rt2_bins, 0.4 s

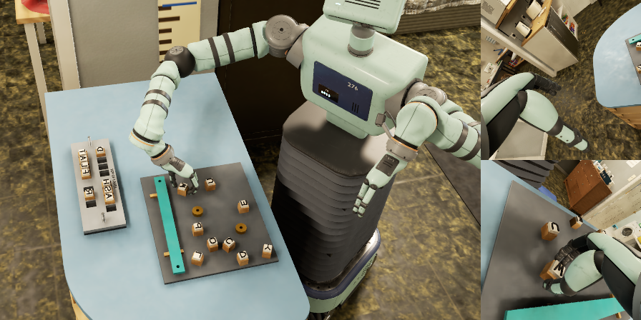R 538 -208 33, -1 0 -100, -34 94 1, 34, tips 13 16 105, 18 62 105, 4 63 105. L 484 283 336, 0 0 -100, -100 0 0, 81, tips 13 10 103, 18 -89 104, 3 -90 105. Base. Camera 1359 541 1308, -57 -39 -72, -63 77 8

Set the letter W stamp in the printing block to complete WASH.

0 128 128 128 128 128 128 182 128 133 128 127 125 128 128 124 128 128 128 128 128 128 128 0 128 128 128 128 128 128 128 128 128 128 128 128
